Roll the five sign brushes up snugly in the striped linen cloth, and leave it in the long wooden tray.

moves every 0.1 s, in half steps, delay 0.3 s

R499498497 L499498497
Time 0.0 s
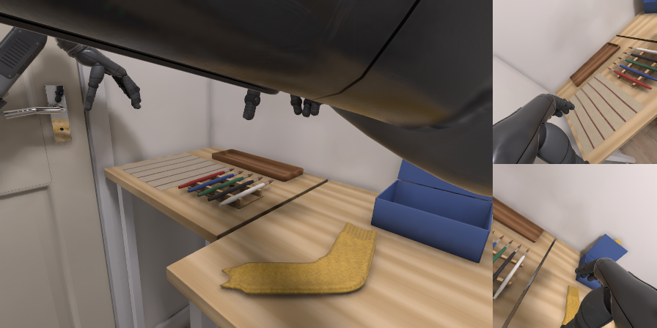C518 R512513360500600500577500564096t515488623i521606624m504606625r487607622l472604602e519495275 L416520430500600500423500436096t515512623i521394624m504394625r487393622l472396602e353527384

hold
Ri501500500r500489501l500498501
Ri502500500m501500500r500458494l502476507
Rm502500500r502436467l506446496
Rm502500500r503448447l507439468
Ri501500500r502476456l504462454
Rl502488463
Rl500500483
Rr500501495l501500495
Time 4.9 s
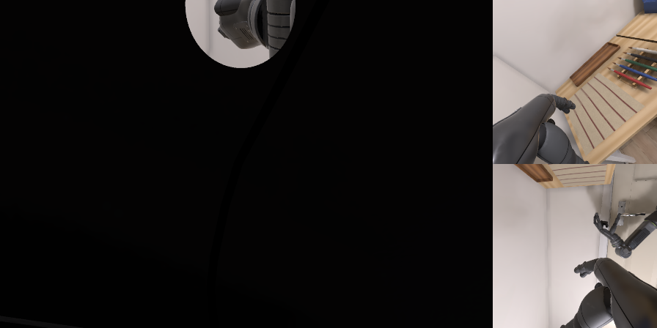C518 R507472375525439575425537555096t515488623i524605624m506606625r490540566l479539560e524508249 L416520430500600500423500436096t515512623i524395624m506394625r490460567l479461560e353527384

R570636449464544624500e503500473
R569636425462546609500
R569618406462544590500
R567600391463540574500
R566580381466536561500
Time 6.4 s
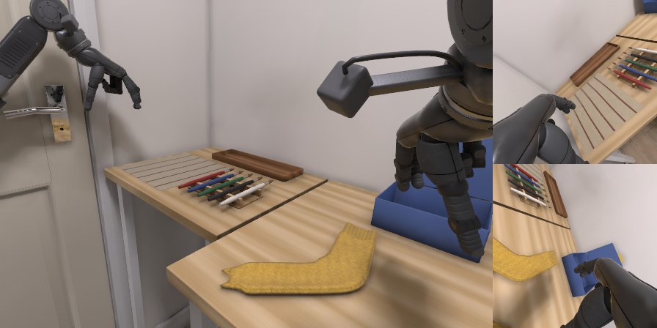C518 R551532314531595506511490599096t515488623i524605624m506606625r490540566l479539560e523497211 L416520429500600500423500436096t515512623i524395624m506394625r490460567l479461560e353527384

R494480437497504519500
R495478445498504518500
R494478454499504516500
R493480462499502513500
R493484470498502511500 L500498500
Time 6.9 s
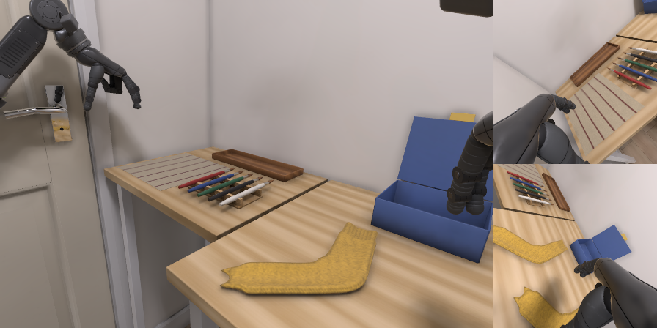C518 R551528295512599500518498598096t515488623i524605624m506606625r490540566l479539560e519490197 L416520429500600500423500436096t515512623i524395624m506394625r490460567l479461560e353527384

R494486475500502507500
R496490483501502506500
R497494489
hold
hold
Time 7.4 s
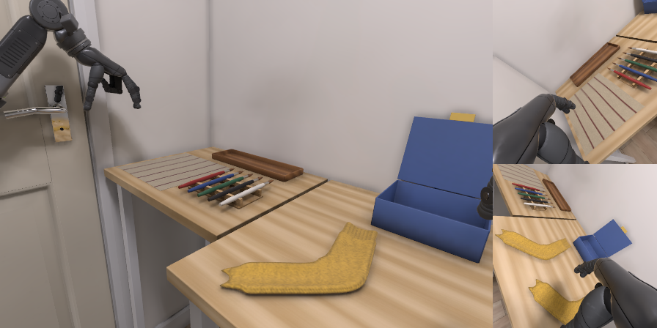C518 R549524286502600500520500598096t515488623i524605624m506606625r490540566l479539560e515486191 L416520429500600500423500436096t515512623i524395624m506394625r490460567l479461560e353527384

R500498500
hold
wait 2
R500500500t500501500i500499500m500499500 L513500487t500499500m500501500e490494501
R500502500t500503501i500496501m500497500 L529502469t500497501i500503501m500503500e481484504
R500506500t500503501i500495501m500498500 L553504441t500497501i500505501m500502500l500500499e477474509
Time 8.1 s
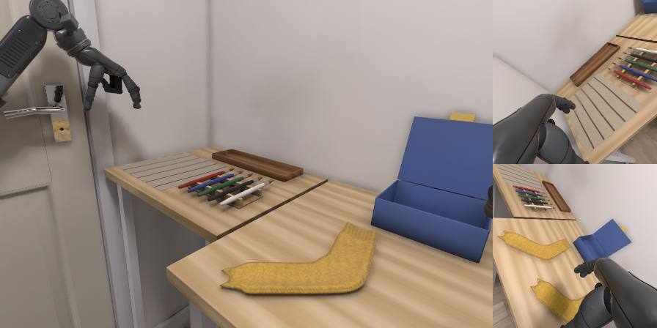C518 R548523284500600500521500598096t515488623i524605624m506606625r490540566l479539560e515486190 L416520429500600500423500436096t515512623i524395624m506394625r490460567l479461560e353527384

R500510500t500514504i500490502m500492501r500500497l500501498 L572506420500498500500t500494501i500505501m500502500e500482514
R500498500t500506501i500495500m500496500r500500499l501500500 L499498502500500500500t500497501i500501500
Rt500504500m500496500 L502504501498500499500t500494501i500501500m500503500r500500498l500499499
Rt500499500i500501500r500500501l500500501 Li500502500r500500497l500499498
Rt500512501i500494501m500493500r500500499l500500499 Li500502501r500500497l500500497
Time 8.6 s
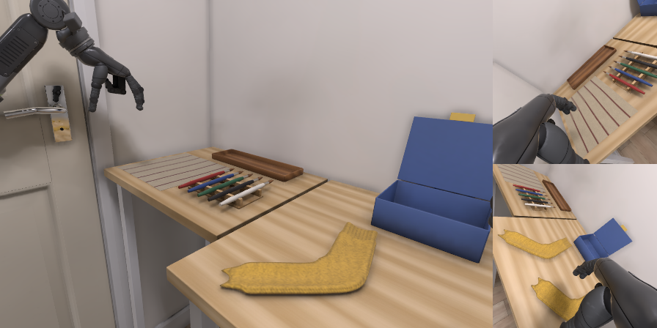C518 R549525284500600500521500598088t515496625i524597626m506601626r490540565l478539559e515486190 L420520425500600500423500436094t515507624i524400625m506396625r490460566l479461559e350525385

Rt501524501i499487501m500487500r500500497l500500497 Lt500498500i500502500m500502500r500500497l500500498
Rt501525500i499487501m500487500l501500497 Lt500503499i500499500r500500502l500500502
Rt500488498i500507499m500504500r500500502l500500502 L501500498i500499499r500500502l500500502
Rr500500502l500500502 L508502495498500499500
Rr500500502 L520506491495500497500r500500501l501500501
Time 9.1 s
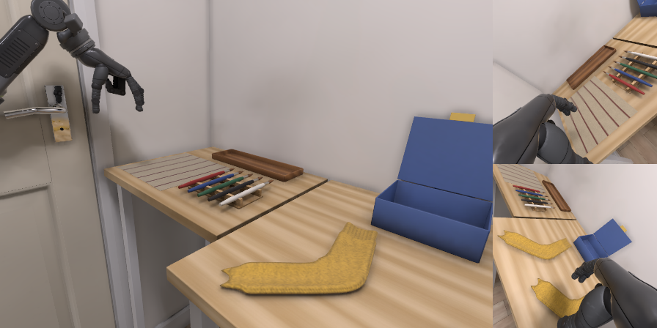C518 R548524284500600500521500598061t516513627i523588627m506590626r490540564l479539557e515486190 L420521425500600500423500436086t515502625i524402626m506400625r490460563l478461556e351525385

Rr500500501l500500501 L536510485489500495500
L552516478485500493500
L566516471484500492500
L579518460480500490500e549512505
L592518452478502491500e557510507
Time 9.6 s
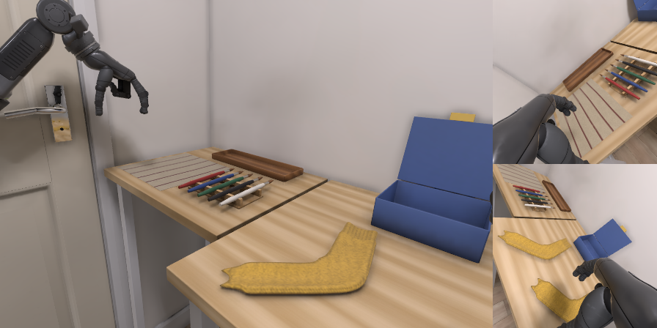C518 R548524284500600500521500598086t515496625i523597626m506597626r490540566l478539559e515486190 L425522422502600495423498436090t515505624i524400625m506400625r490460566l479461559e353526385

L604516440476502492500e568510508
L616512429476504492500e580508508
L622506416475504494500e587502505
L627500403474506496500e594496505
L627494393478506498500e599490504
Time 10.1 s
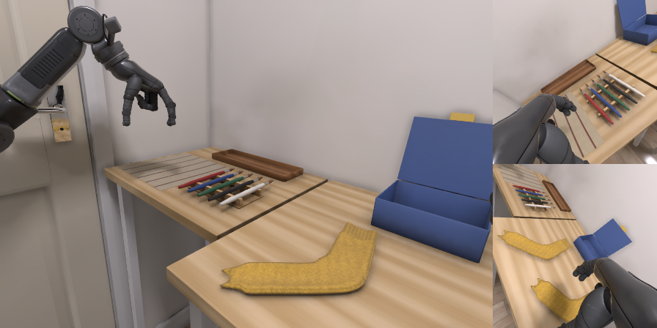C518 R548524284500600500521500598086t515496625i523597626m506597626r490540566l478539560e515486190 L447527410508597477422492438090t515505624i524400625m506400625r490460566l479461559e366529387

L625490380481508500500e605482502
L620486370485508502500e607474499
L612482363488508504500e609462496
L601482358493506507500e609454493
L586484360499506509500e603444490
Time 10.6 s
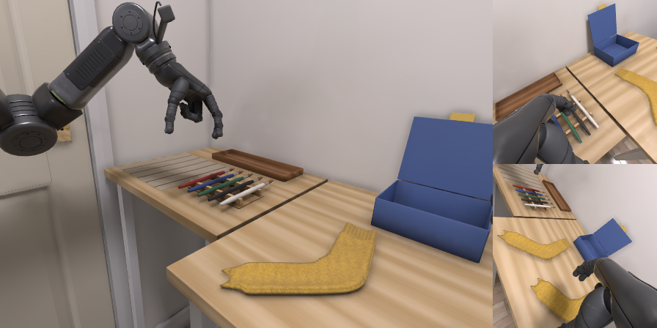C518 R549524284500600500521500598086t515496625i523597626m506597626r490540566l478539560e515486190 L478526384508591459419482445090t515505624i524400625m506400625r490460566l479461559e389527388

L575488363505504510500e598440486
L560492370511502509500e594432481
L550500380515500507500e588430477
L538504394519498507500e578428474
R496496502 L530510410522496507500e573426470
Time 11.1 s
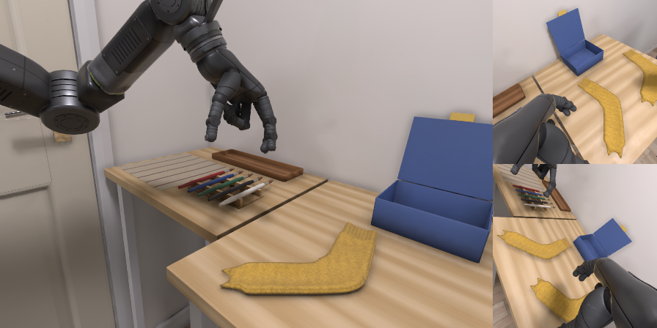C518 R549524284500600500521500598086t515496625i523597626m506597626r490540566l478539560e515486190 L500523350498591458418475449090t515506624i524400625m506400625r490460566l479461559e415515386

L523512427524494503500e565426468
L517516442525492502500e552432469
L516514456525492497500e547432466
L512514470525492497500e539440468
L510514480524492496500e534446469
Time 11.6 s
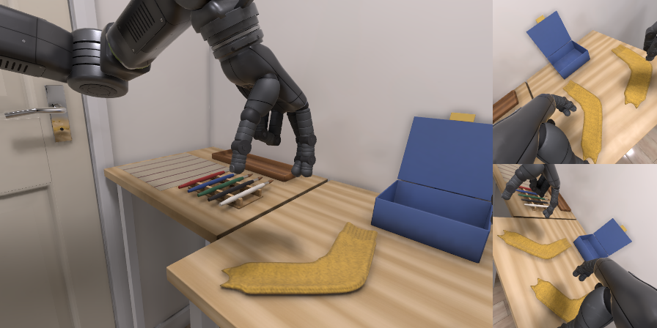C518 R549524284500600500521500598086t515496625i523597626m506597626r490540566l478539560e515486190 L509526328494596474421480443090t515506624i524400625m506400625r490460566l479461559e434498379

L509512489521492497500e528452470
L508506495518492495500e524460473
L506504499515494495500e516468479
L502504501509496496500
L500500500507498497500e506484490
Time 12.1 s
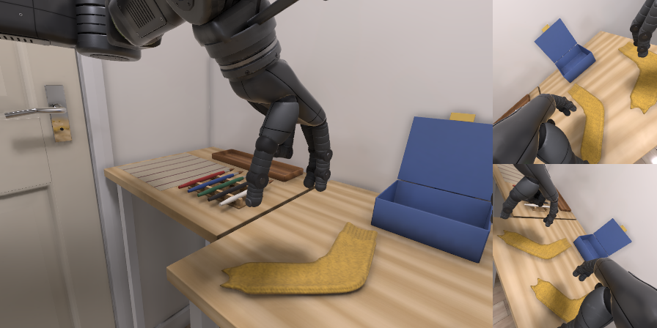C518 R549524284500600500521500598086t515496625i523597626m506597626r490540566l478539560e515486190 L513530323497600493425494434090t515506624i524400625m506400625r490460566l479461559e444483372

hold
hold
L497496501
hold
hold
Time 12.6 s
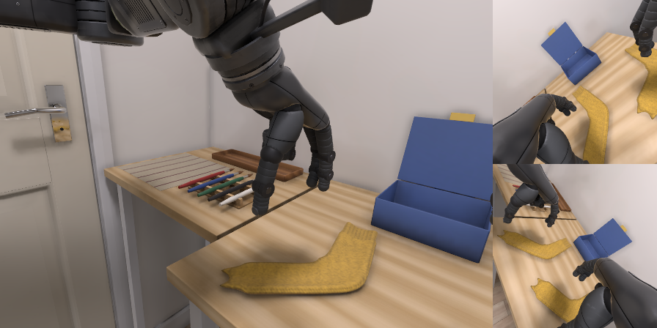C518 R549524284500600500521500598086t515496625i523597626m506597626r490540566l478539560e515486190 L514531323500600500427500432090t515506624i524400625m506400625r490460566l479461559e446478369

hold
hold
L494496501
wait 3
R496542500t500504500i500496500m500496500 Lt500495500i500506500m500505500
R494582501t500509500i500490500m500490500 L496498500t500489500i500511500m500510500
R494574498t500511500i500489500m500489500 Lt500488500i500513500m500512500
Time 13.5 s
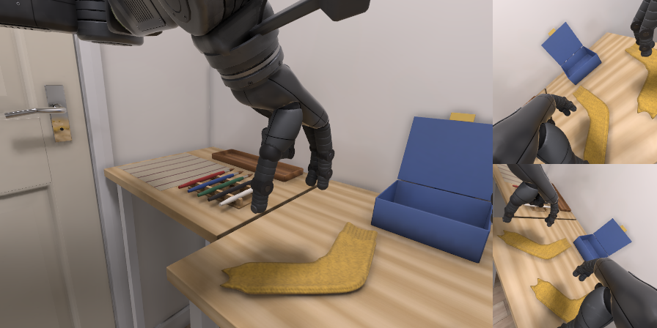C518 R549524284500600500521500598086t515496625i523597626m506597626r490540566l478539560e515486190 L514531323500600500427500432090t515506624i524400625m506400625r490460566l479461559e446478369

R496530500t500511500i500489500m500488500 Lt500488500i500513500m500512500
Rt500510500i500489500m500488500 Lt500488500i500513500m500512500
Rt500510500i500489500m500488500 Lt500488500i500512500m501512500
R497498501t500510500i500488500m500488500 Lt500490500i500505500m501510500
Rt500509500i500488500m500487500 Lt500498500i500504500m500505500
